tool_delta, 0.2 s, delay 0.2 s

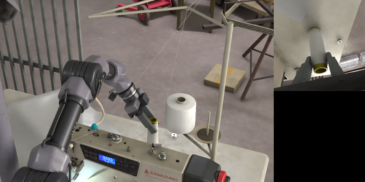R 61 1068 1275, 56 82 -12, 22 0 98, 37. Camera 1182, 0 58 81, 100 0 0

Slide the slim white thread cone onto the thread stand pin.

R474479462498502496491
